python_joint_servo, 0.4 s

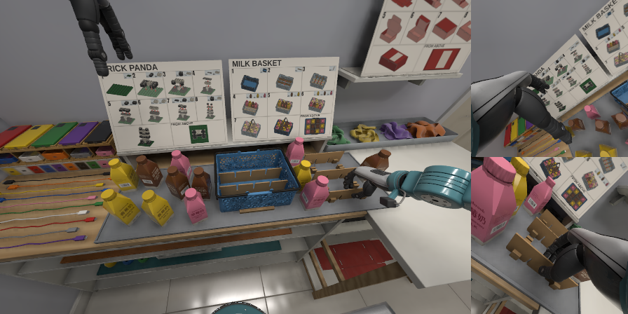R joints 78 103 -95 124 45 -32 50, 403 -461 59, 8 0 -100, 100 -6 8, 19, tips 15 30 124, 21 63 125, 4 64 125. L joints 114 24 -52 86 65 -115 50, 542 148 442, 0 0 -100, -100 0 0, 96, tips 15 12 123, 21 -106 124, 4 -106 125. Torso joints 255. Camera 170 -14 514, 71 -13 -69, -18 -98 0
right.servo_j([1.359, 1.803, -1.661, 2.164, 0.781, -0.550, 0.876])
right.gripper.move(0.019)
right.move_thumb(0.015, 0.030, 0.124)
right.move_index(0.021, 0.063, 0.125)
right.move_middle(0.004, 0.064, 0.125)
left.servo_j([1.984, 0.416, -0.899, 1.509, 1.130, -2.010, 0.866])
left.gripper.move(0.096)
left.move_thumb(0.015, 0.012, 0.123)
left.move_index(0.021, -0.106, 0.124)
left.move_middle(0.004, -0.106, 0.125)
torso.move(0.255)

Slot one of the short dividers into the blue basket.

right.servo_j([1.358, 1.800, -1.665, 2.161, 0.771, -0.547, 0.884])
right.gripper.move(0.011)
right.move_thumb(0.015, 0.034, 0.124)
right.move_index(0.021, 0.058, 0.125)
right.move_middle(0.004, 0.060, 0.125)
